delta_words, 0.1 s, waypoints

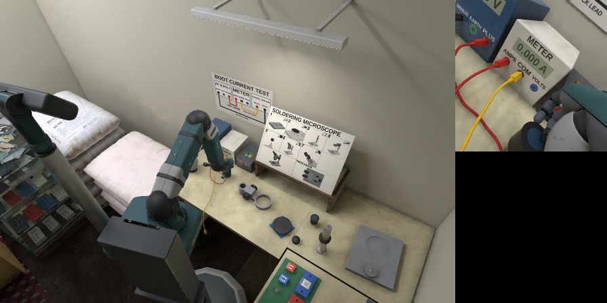R -121 1295 1076, -8 100 4, 50 0 87, 36, tips 15 12 112, 15 82 113, 7 43 74. Base. Camera 2156, -7 72 69, 100 9 0

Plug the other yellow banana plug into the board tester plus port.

R up 16 tipaway 0 open 1t500499499i500501501m500500499 B499500500
